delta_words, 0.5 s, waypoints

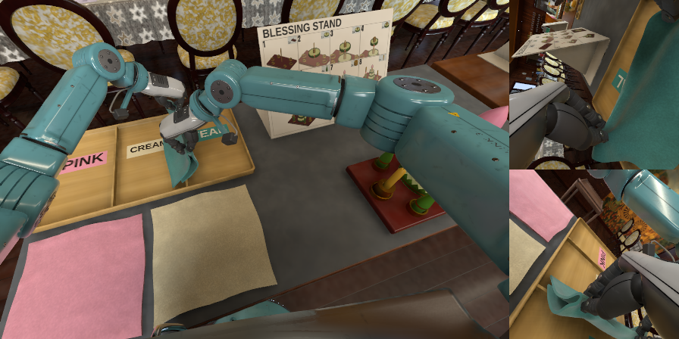R -175 407 349, -14 98 15, -99 -12 -11, 0, tips 14 37 125, 21 52 126, 5 51 126. L -230 409 513, -15 90 41, -94 0 -33, 0, tips 16 -37 125, 23 -51 126, 4 -49 126. Base. Head -8 55. Camera 508, 0 82 57, 100 0 0

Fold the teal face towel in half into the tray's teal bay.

R right 30 down 30 away 10 tipaway 0t504527489i498481492m500491496 L right 30 down 25 away 10 tipaway 0t502472488i496517492m500509495 B500500500 E503500
